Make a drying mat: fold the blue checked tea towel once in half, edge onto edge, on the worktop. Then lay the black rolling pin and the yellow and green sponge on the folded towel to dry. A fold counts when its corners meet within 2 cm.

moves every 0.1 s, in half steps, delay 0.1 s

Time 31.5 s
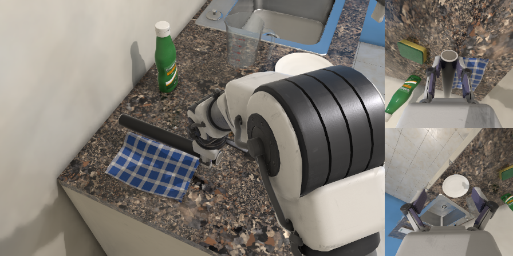C550 R612607421500600500406500465096e639568348 L506665365498597524456521413033e528558297

L493564497483494517500
R501498494 L502550500492498510500
L505534503
L505522503
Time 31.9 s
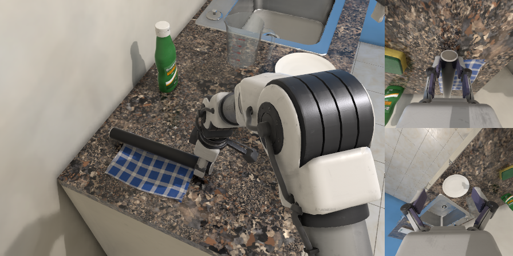C550 R612607421500600500406500465096e639568348 L503677366483598508460501408033e532568307

L504512501
hold
hold
L499498496500500500540
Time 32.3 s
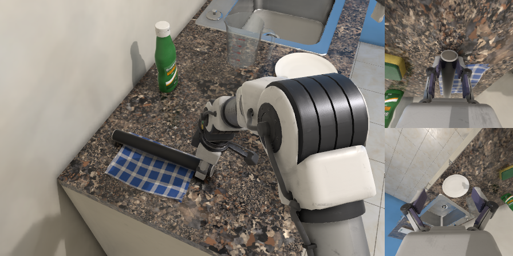C550 R612607421500600500406500465096e639568348 L504680367483598508460500408033e533570309

L499498496500500500540
L500498498500500500540
L500498498500500500522
hold
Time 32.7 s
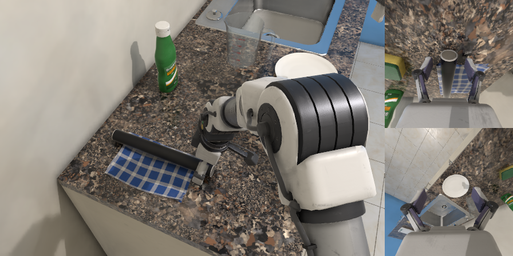C550 R612607421500600500406500465096e639568348 L504680367483598508460500409074e532570309

L502500498
hold
L502474498
L500436498
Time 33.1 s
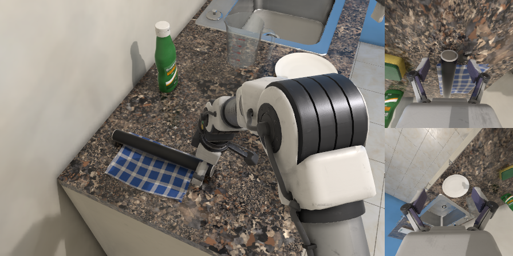C550 R612607421500600500406500465096e639568348 L504680367483598508460500409082e533570309

L503414508502492498500
L508416523501480494500
L513440540502462487500
L515470550503448483500
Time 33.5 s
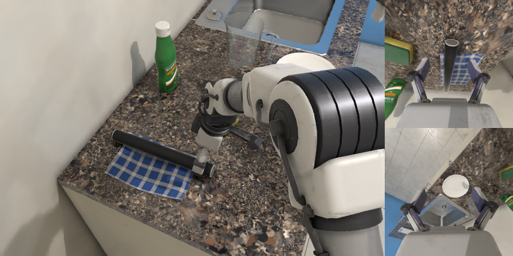C550 R612607421500600500406500465096e639568348 L505666369484598508465502406082e535564305

L516490558505438481500
L519498560504436479500
L521498561504434479500
L521498561504436479500
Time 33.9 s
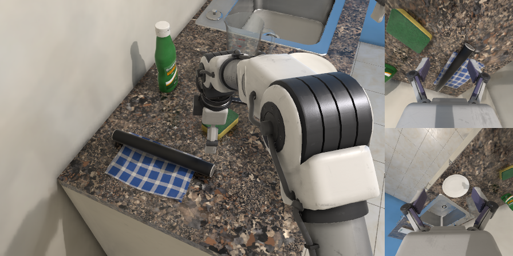C550 R612607421500600500406500465096e639568348 L508662380494600505506505400082e533571310

L519500562506436479500
L519502560506436479500
L516506558507436481500
L515510552507440481500
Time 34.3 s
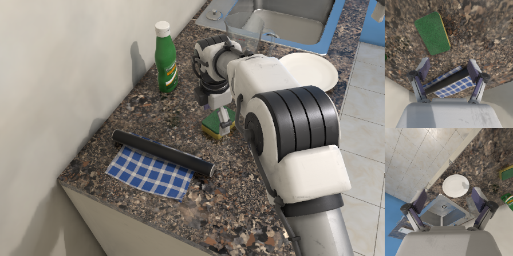C550 R612607421500600500406500465096e639568348 L512661393505600507549504413082e530582316

L514522546505456485500
L513534542
L511534529502494498500
hold
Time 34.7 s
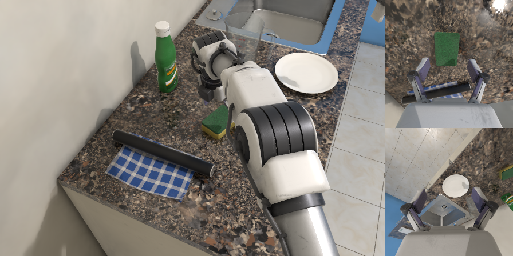C550 R612607421500600500406500465096e639568348 L515665404512599512574499433082e528595322

L502504500
hold
hold
hold
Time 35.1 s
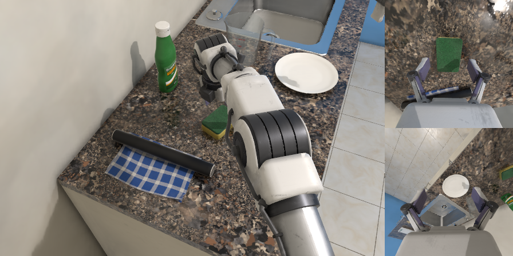C550 R612607421500600500406500465096e639568348 L515668406512598513574500433082e528599323

hold
L499500496
L499500494
hold
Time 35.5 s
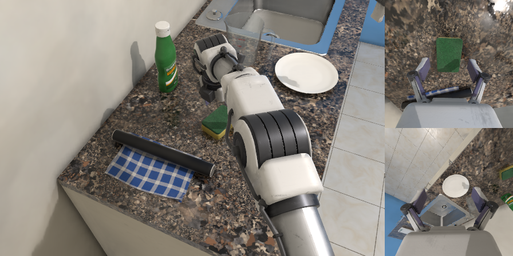C550 R612607421500600500406500465096e639568348 L515668406512598513574500433082e528599323

hold
hold
L502518498
L504536497
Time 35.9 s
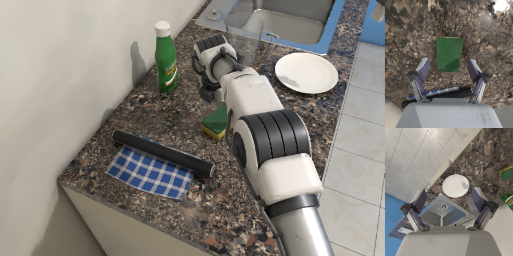C550 R612607421500600500406500465096e639568348 L515668406512598513574500433082e528599323

L504548497
L504546497
L501534496
L501524496
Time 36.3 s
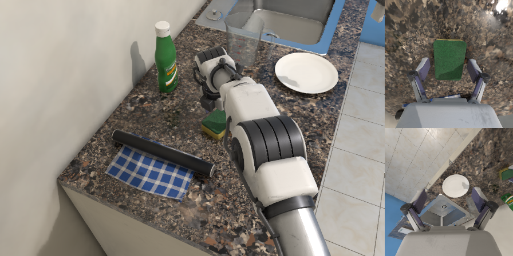C550 R612607421500600500406500465096e639568348 L516678406512598513574499433082e528604324

L501510496
hold
hold
hold
hold
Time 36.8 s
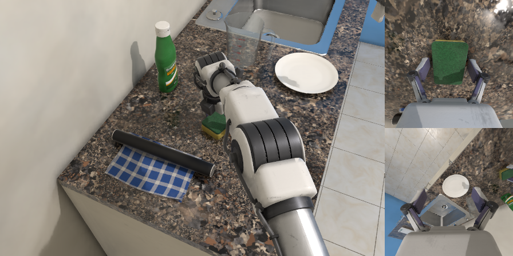C550 R612607421500600500406500465096e639568348 L516680406512598513574500433082e528605325

hold
L501498494
hold
L501496494
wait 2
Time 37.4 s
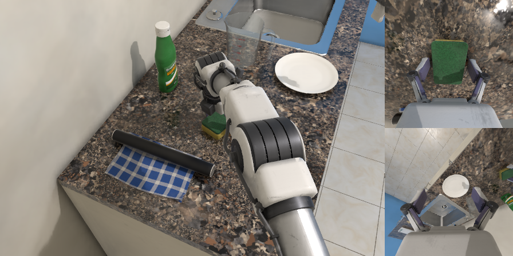C550 R612607421500600500406500465096e639568348 L516680406512598513574500433082e528605324

hold
L501498496500500500464
hold
hold
hold
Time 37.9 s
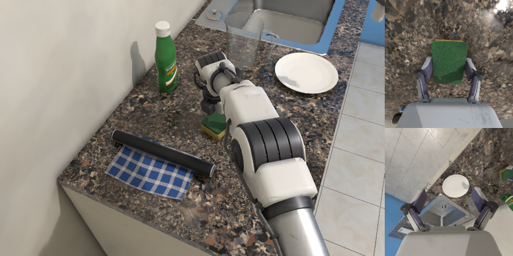C550 R612607421500600500406500465096e639568348 L516680406512598513574500433057e528605324

L501502494
hold
hold
L501502496500500500496
hold
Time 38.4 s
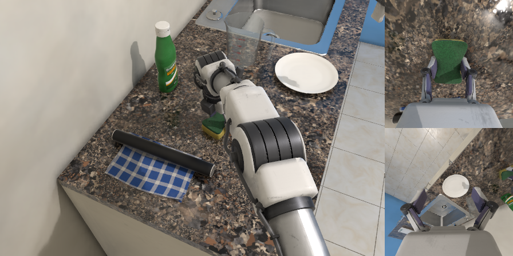C550 R612607421500600500406500465096e639568348 L516680406512598513574500433049e528605324

hold
hold
hold
L499470494
L496440489500504500500
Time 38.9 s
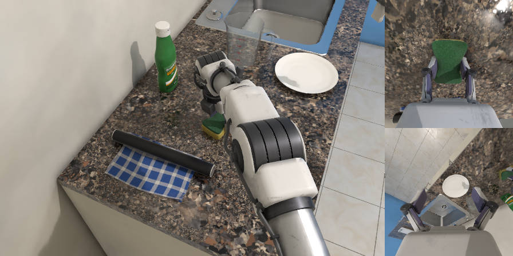C550 R612607421500600500406500465096e639568348 L516679406512598513574500433047e528605324

L482426469500520500500
L468440443500538500500
L449462419500556500500
L437482405500566500500
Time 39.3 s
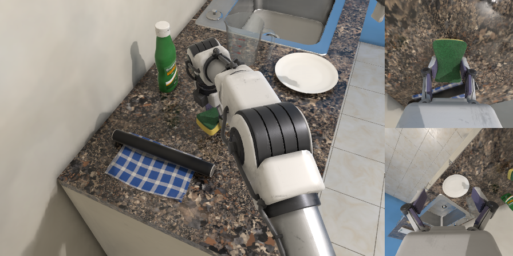C550 R613607421500600500406500465096e639568348 L511667399514598511561500421047e526593320

L432492400500572500500
L430492399498574500500
L431492396498574500500
L434494398498572500500
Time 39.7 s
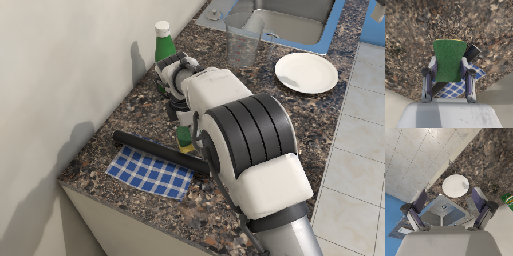C550 R612607421500600500406500465096e639568348 L497665380518598504515501401047e517580311

L434498402498574502500
L438506409498570502500
L454528433496552503500
L472552456496528501500
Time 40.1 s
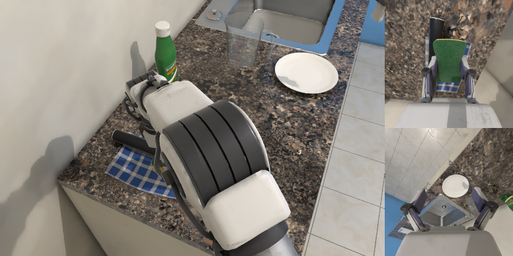C550 R612607421500600500406500465096e639568348 L485666361517598496467502406047e506573301

L488560480
L496556490498504502500
L502538498500502502500
L504524497
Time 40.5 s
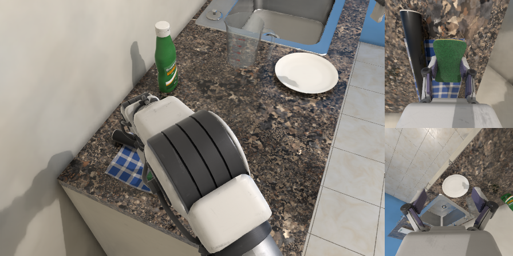C550 R612607421500600500406500465096e639568348 L482677357516598493459500409047e502578301

hold
L502504498
hold
hold
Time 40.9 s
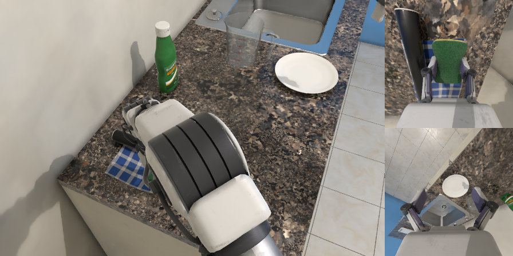C550 R612607421500600500406500465096e639568348 L482679357516598493459500409047e502579302

hold
L502502498500500500522
hold
hold
hold
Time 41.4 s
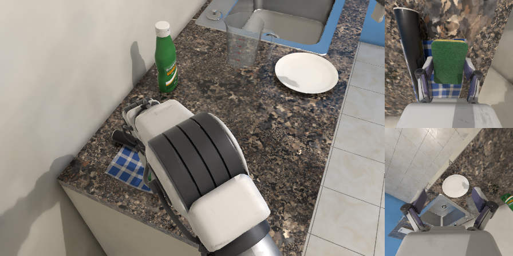C550 R612607421500600500406500465096e639568348 L482679357516598493459500409069e502580302

L502482498
L502456498
L503430493
L509414484
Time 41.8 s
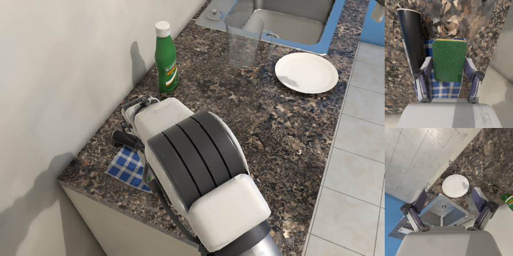C550 R612607421500600500406500465096e639568348 L482676357516598493459500409070e502578301

L517406469
L525404455
L528414450
L525430457
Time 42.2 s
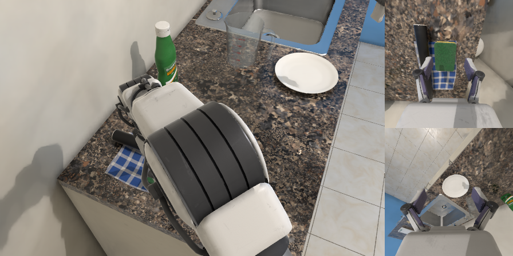C550 R612607421500600500406500465096e639568348 L485658352516599494459501409070e505565292

L515456471
L508480486
hold
hold
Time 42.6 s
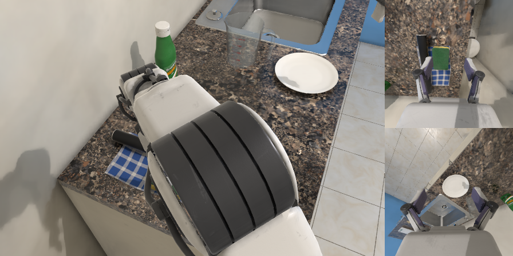C550 R612607421500600500406500465096e639568348 L488648346516599494459501409070e507557285

L502498498
hold
hold
hold
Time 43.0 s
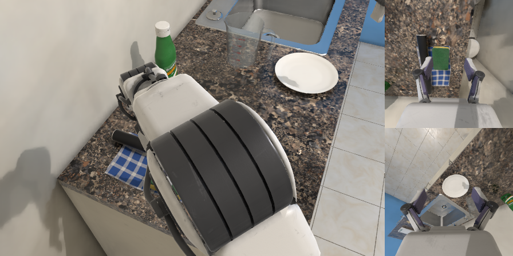C550 R612607421500600500406500465096e639568348 L488648346516598493459500409070e507557285

L502498500
hold
hold
hold
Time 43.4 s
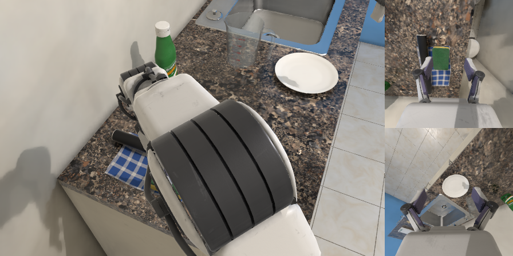C550 R612607421500600500406500465096e639568348 L488648347516598493459500409070e507558285

hold
hold
hold
hold
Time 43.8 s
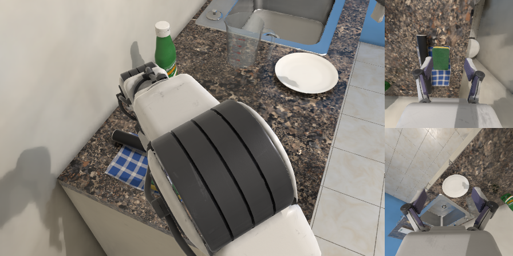C550 R612607421500600500406500465096e639568348 L488648346516598493459500409070e507558285

hold
hold
hold
hold
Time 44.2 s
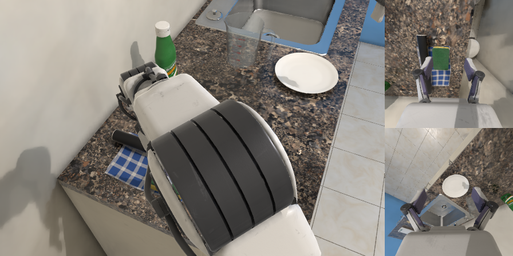C550 R612607421500600500406500465096e639568348 L488648346516598493459500409070e507558285

done
